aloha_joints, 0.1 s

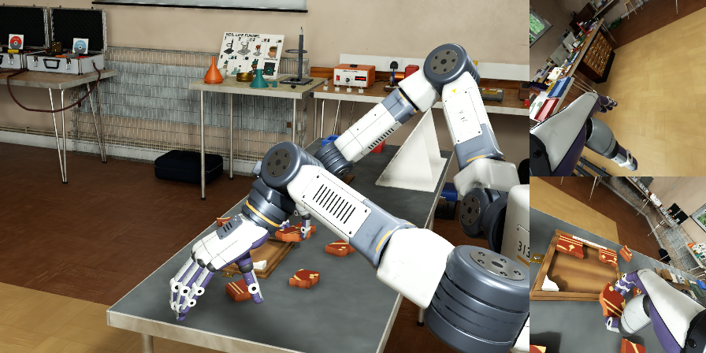R joints 13 134 -56 114 72 -31 91, 311 -662 72, 0 0 -100, 43 -90 0, 45, tips 15 16 124, 24 76 125, 6 76 125, -10 42 56, -22 42 51. L joints 106 2 -84 72 -112 88 -111, 619 -89 218, 0 0 -100, -100 0 0, 96, tips 15 12 123, 21 -106 124, 4 -106 125, -13 -107 122, -28 -104 102. Torso joints 515. Base. Camera 796 766 688, -26 -92 -30, -96 27 2
[1.842, 0.038, -1.469, 1.254, -1.953, 1.534, -1.938, 1.00, 0.015, 0.012, 0.123, 0.021, -0.106, 0.124, 0.004, -0.106, 0.125, -0.013, -0.107, 0.122, -0.028, -0.104, 0.102, 0.223, 2.345, -0.970, 1.987, 1.249, -0.548, 1.580, 0.47, 0.015, 0.016, 0.124, 0.024, 0.076, 0.125, 0.006, 0.076, 0.125, -0.010, 0.042, 0.056, -0.022, 0.042, 0.051, 0.515, 0.000, 0.000, 0.000]

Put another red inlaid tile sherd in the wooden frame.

[1.841, 0.039, -1.469, 1.255, -1.953, 1.533, -1.937, 1.00, 0.015, 0.012, 0.123, 0.021, -0.106, 0.124, 0.004, -0.106, 0.125, -0.013, -0.107, 0.122, -0.028, -0.104, 0.102, 0.193, 2.322, -0.919, 1.961, 1.277, -0.478, 1.453, 0.32, 0.017, 0.038, 0.119, 0.023, 0.064, 0.123, 0.006, 0.065, 0.122, -0.011, 0.042, 0.057, -0.021, 0.042, 0.051, 0.516, 0.000, 0.000, 0.000]
